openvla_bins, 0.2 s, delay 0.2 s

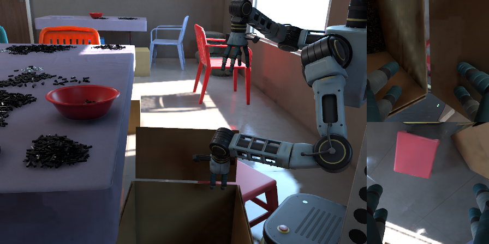R 211 -227 1344, -3 94 35, -62 26 -74, 112, tips 19 -66 131, 19 66 131, -19 66 131, -19 -66 131. L 123 189 1186, 2 58 81, 8 -81 58, 73, tips 19 45 131, 19 -45 132, -19 -45 132, -19 45 132. Camera 1088, 3 -94 -35

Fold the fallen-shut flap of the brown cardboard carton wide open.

128 128 128 128 128 128 255 128 128 128 128 128 128 128 128 128 128 128 128 128 144 141 121 128 127 170 128 128 128 128 128 128 128 128 128 128 128 128
